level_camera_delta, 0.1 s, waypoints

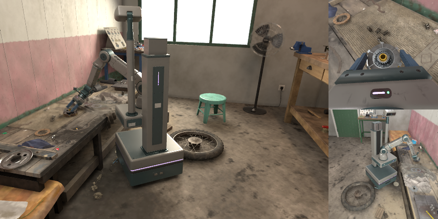R -759 691 1798, -61 62 -49, -63 0 77, 96. Base. Camera 750, 1 35 94, 100 -3 0

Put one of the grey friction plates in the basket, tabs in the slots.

R501511500499500500490 B501500500
